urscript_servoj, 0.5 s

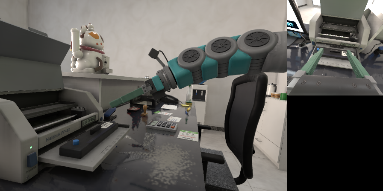R joints 11 -3 -2 25 38 12 141, 602 13 929, 86 16 -49, 18 -98 0, 80. Torso joints 210. Camera 398 426 997, 30 -95 -10, -95 -30 6
servoj([0.1838, -0.0593, -0.0402, 0.4374, 0.6672, 0.2094, 2.4523])
rq_move(0)
set_torso([0.210])

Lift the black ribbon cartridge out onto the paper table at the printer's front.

halt
